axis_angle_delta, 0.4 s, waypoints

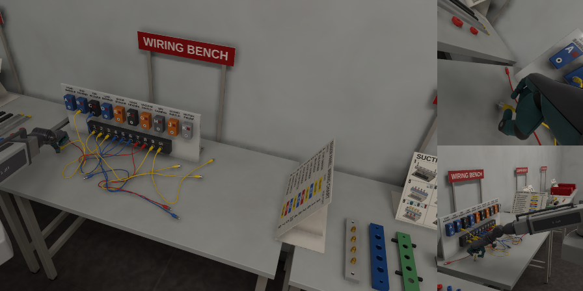R 601 393 25, 25 7 -97, 69 69 22, 10, tips 17 27 104, 17 68 105, 6 36 87, -8 32 78, -18 32 71. Base. Camera -71 -984 1047, 68 44 -58, 58 -81 6

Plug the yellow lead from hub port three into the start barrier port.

position: 0.5 0.1 -2.4; rotation: -0.08 -0.07 0.99 0.5; gripper: 0.9; index: 0.0 0.0 0.0; middle: 0.0 0.0 0.0; ring: 0.0 0.0 -0.1; little: 0.0 0.0 0.0
base: 0.0 0.0 0.0
